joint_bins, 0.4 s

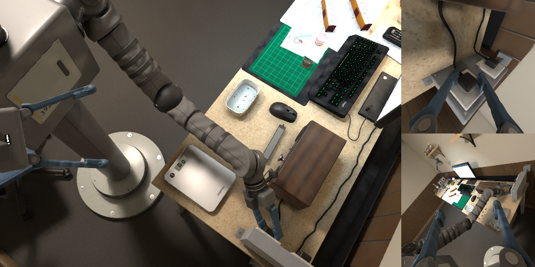R joints 86 43 -26 144 -122 104 44, 352 -62 572, 55 71 -45, 57 -71 -41, 124. L joints 43 -6 -12 56 43 -60 -84, 798 8 93, 65 -46 -61, 65 -8 75, 48. Camera 625 -154 1092, -17 32 -93, 87 49 1

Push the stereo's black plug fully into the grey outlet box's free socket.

128 128 128 128 128 128 128 255 126 128 129 131 122 130 135 80
